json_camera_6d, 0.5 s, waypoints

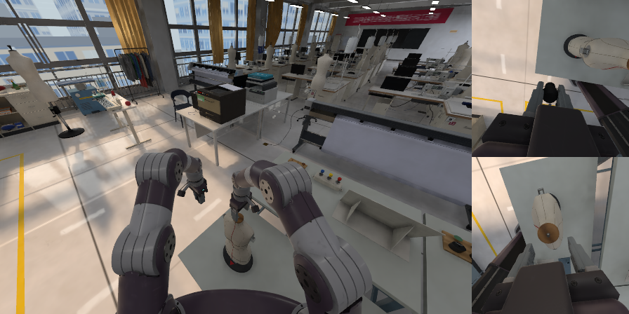R 22 261 738, -1 79 61, 67 -45 59, 68. L -182 211 795, 0 79 62, 73 42 -54, 28. Base. Camera 1176, 0 -79 -62
{"right": {"position": [0.022, 0.261, 0.738], "rotation": [-0.741, -0.414, 0.529, 0.672, -0.451, 0.588], "gripper": 0.068}, "left": {"position": [-0.182, 0.211, 0.795], "rotation": [0.686, -0.445, 0.575, 0.728, 0.425, -0.539], "gripper": 0.028}, "base": [0.000, 0.000, 0.000]}

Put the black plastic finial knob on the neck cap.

{"right": {"position": [0.118, 0.270, 0.713], "rotation": [-0.557, -0.509, 0.656, 0.830, -0.339, 0.442], "gripper": 0.068}, "left": {"position": [-0.177, 0.211, 0.794], "rotation": [0.686, -0.445, 0.576, 0.727, 0.425, -0.538], "gripper": 0.019}, "base": [0.000, 0.000, 0.000]}
